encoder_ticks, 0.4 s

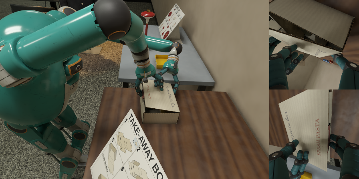R joints 139 34 -118 103 -85 50 92, 500 3 112, 30 1 -95, -95 -3 -30, 85, tips 0 -52 146, 12 50 147, -12 50 146. L joints 80 38 -43 53 118 -83 -141, 584 53 96, -23 -80 -55, 89 7 -46, 90, tips 0 53 146, 12 -53 147, -12 -53 147. Torso joints 426. Base. Camera 418 -649 637, 1 78 -63, 100 3 5
3626,2436,708,3225,1080,2617,3091,85,0,-52,146,12,50,147,-12,50,146,2957,2482,1560,2653,3386,1100,443,90,0,53,146,12,-53,147,-12,-53,147,426,0,0,2048

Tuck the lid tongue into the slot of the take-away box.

3625,2437,706,3227,1077,2615,3093,84,0,-52,146,12,50,146,-12,47,147,2958,2480,1560,2651,3386,1099,443,89,0,52,146,12,-54,146,-12,-53,147,426,0,0,2048
